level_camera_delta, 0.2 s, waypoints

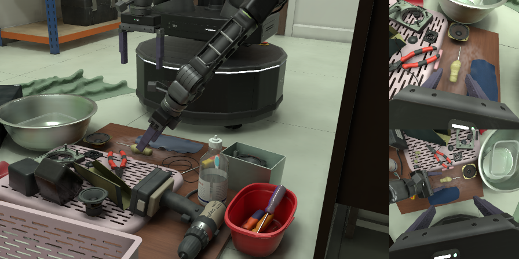R -150 329 1282, 0 100 0, -92 0 40, 110. L -125 553 1190, -49 85 21, 40 0 92, 66. Camera 615, 1 39 92, 100 -3 0

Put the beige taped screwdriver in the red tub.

R500500500500500500500 L490515504500500500500
